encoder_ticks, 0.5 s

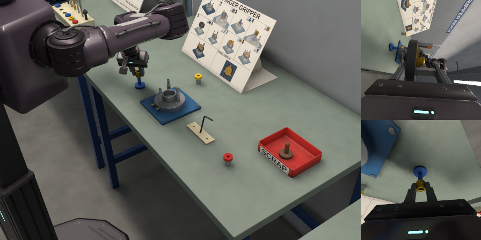R joints 90 21 -112 98 -51 -22 -44, 520 5 69, 38 19 -91, -46 89 0, 24. L joints 72 78 -122 103 34 49 -20, 451 203 173, 35 -94 0, 1 0 100, 68. Torso joints 823. Base. Camera -474 -1027 963, 60 50 -63, 61 -79 -4
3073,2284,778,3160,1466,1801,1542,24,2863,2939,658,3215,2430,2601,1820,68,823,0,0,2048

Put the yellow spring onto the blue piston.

3068,2283,775,3158,1471,1798,1539,0,2851,2934,663,3210,2457,2605,1833,28,824,0,0,2048
